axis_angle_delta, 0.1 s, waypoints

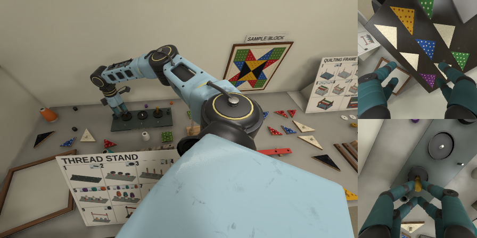R 574 -359 69, 0 0 -100, -94 35 0, 7, tips 19 -10 130, 19 13 130, -19 5 130, -19 -4 130. L 435 316 313, 0 0 -100, 13 99 0, 80, tips 18 48 131, 19 -48 131, -19 -49 131, -19 48 131. Base. Head -64 52. Camera 88 -67 630, 27 -55 -79, -90 -44 0

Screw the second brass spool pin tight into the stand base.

right position: 0.6 -0.4 0.0; rotation: -0.02 0.00 -1.00 21.5; gripper: 0.0; thumb: -0.1 2.4 -1.4; index: 0.0 -3.6 -2.4; middle: 0.0 -3.3 -2.6; ring: 0.0 3.5 -2.8
left position: -0.1 0.0 0.0; rotation: 0.25 -0.27 0.93 0.5; gripper: 8.0; thumb: 0.0 0.0 0.0; index: 0.0 0.0 0.0; middle: 0.0 0.0 0.0; ring: 0.0 0.0 0.0
base: 0.0 0.0 0.0
head: 0.2 0.1
